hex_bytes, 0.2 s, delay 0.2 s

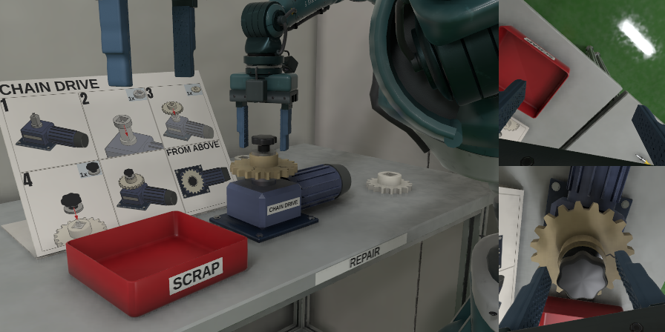R 25 181 891, 0 100 0, 92 0 -38, 66. L -94 30 515, 0 100 0, -36 0 -93, 110. Base. Camera 1183, 0 25 97, 100 1 0

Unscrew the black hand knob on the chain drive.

7FF801805800800800BF1800800800800800800000800800800
